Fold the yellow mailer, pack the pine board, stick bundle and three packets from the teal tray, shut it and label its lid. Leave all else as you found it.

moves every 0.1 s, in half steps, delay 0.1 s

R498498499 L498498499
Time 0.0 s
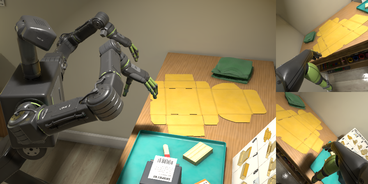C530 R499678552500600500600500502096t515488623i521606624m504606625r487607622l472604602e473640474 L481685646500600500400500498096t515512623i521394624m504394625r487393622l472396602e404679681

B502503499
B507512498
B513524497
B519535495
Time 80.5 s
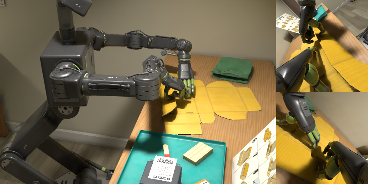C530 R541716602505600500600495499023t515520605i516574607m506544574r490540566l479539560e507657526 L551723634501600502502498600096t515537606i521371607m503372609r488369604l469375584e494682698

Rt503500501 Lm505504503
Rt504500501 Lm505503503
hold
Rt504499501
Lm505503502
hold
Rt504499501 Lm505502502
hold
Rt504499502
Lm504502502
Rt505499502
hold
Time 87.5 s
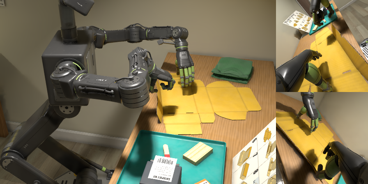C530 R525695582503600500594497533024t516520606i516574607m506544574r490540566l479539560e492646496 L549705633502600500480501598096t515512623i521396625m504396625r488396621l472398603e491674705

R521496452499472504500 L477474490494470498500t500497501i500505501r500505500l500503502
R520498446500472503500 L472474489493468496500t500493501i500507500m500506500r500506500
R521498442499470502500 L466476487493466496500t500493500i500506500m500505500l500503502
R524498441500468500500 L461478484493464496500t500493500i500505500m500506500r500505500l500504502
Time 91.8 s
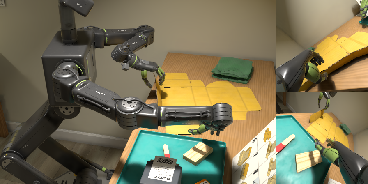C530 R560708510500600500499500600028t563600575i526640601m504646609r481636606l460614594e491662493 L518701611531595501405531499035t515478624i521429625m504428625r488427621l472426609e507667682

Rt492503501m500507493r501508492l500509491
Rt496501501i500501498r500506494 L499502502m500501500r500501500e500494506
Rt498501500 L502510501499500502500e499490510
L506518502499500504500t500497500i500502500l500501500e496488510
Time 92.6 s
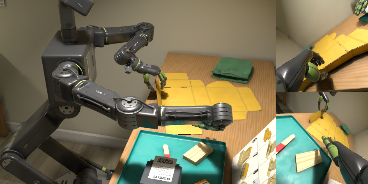C530 R560708510500600500499500600029t556604574i527643597m504653602r482645597l460623585e491662493 L520708611527596501404527499029t515474624i521431625m504430625r488429621l472427609e506664684

L509520502499500504500t500501500
L504512501
Rt498501500
hold
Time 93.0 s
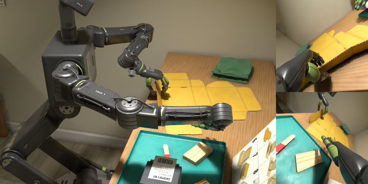C530 R560708510500600500499500600030t557603575i527643597m504653602r482645597l460623585e491661493 L522712611524597500403524499030t515476624i521430625m504431625r488430621l472428609e505666685

Lt500496500i500505500m500505500r499504500l500505500
Rt501500500
Li500505500m500505500r500504500l500505500
Lt500497500i500505500m500505500r500505500l501505500
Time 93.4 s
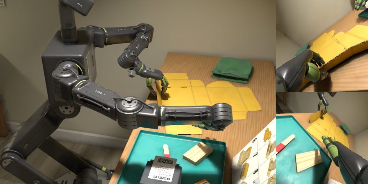C530 R560708510500600500499500600030t557604574i527643597m504653602r482645597l460623585e491661493 L522712611524597500403524499022t515472624i521435625m504435625r487434621l472432609e505666685

Rt499500500 Lt500497500i500505500m500505500l501505500
Rt498501500 Lt500497500i500505500m500505500r500505500l500505500
Rt498501500 Lt500497500i500506500m500505500r500505500l500505500
Rt500501500 Lt500496500i500505500m500505500r500505500l500505500
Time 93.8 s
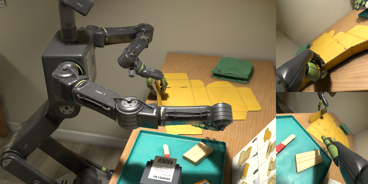C530 R560708510500600500499500600029t556604574i527643597m504653602r482645597l460623585e491661493 L522711611524597500403524499011t515468624i521442626m504442625r487441621l472440609e505666685

Rt499500500 Li500506500m500505500r500505500l500505500
Rt501500500 Lt500496500i500506500m500505500r500505500l500505500
Rt499500500 Lt499496500i500505500m500505500r500505500l500505500
Rt501500500 Lt499496500r500505500
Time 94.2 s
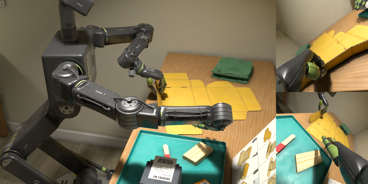C530 R560708510500600500499500600029t556604574i527643597m504653602r482645597l460623585e491661493 L522711611524597500403524499002t515465624i521448626m504448626r487446622l472445609e505666685

Lt500499500i500502499m500501499r500504500l500503500
Lt501491497i499507497m500503498r500506500l500505500
Rt499500500 Lt502482493i499511495m500505497
Rt500499500 Lt503475489i499514494m500507497r501504498
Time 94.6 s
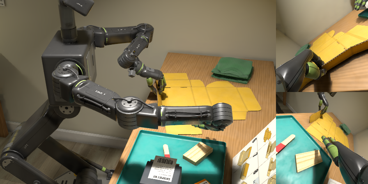C530 R560708510500600500499500600029t556604574i527643597m504653602r482645597l460623585e491661493 L522712611524597500403524499000t515463624i521450625m504449625r487450623l472451609e505666685

Rt499500500 Lm501506497r502505497
Lt503475489
L499492502500500503500r501503498
L500486503499500507500
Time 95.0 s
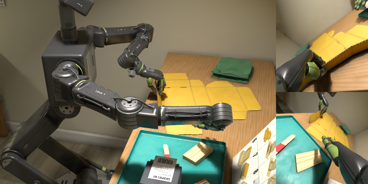C530 R560708510500600500499500600029t555604574i527643597m504653602r482645597l460623585e491661493 L522711611523597500403523499000t517463624i526451625m505450625r488451622l472451609e505666685

L503482503499500510500
L504478501499500510500
L504474501499500510500
L504470501500500513500i494513494r500502499l501500500
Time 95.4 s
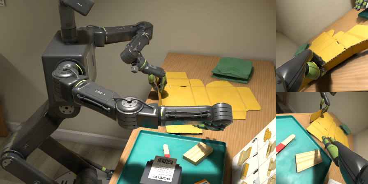C530 R560708510500600500499500600029t555604574i527643597m504653602r482645597l460623585e491661493 L523707611516599500401516499000t517463624i526451625m505450625r488451621l472451609e505663686

L507466501500500516500
L510464501500500518500i493514493
Re502500501 L511464502499500520500e499472504
L511462502499500520500
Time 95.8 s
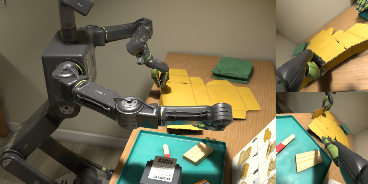C530 R560708510500600500499500600029t555604574i527643597m504653602r482645597l460623585e491661493 L525700611502600500400502499000t516463624i523451625m505450625r487450621l473451610e505658687

L511462502500500518500i497514494m500505498r501504498
L510464501498500517500
L509468502500500516500i499513495l499500500
L507470504500500513500
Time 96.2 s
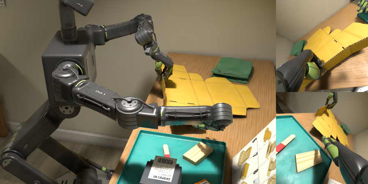C530 R560708510500600500499500600029t555604574i527643597m504653602r482645597l460623585e491661493 L527692611487599500401487499000t515463624i517450625m505450625r488451621l473451609e504654687

L507474504499500510500
L506478502501500508500
L503482503501498508500r500502499
L502484501499498507500
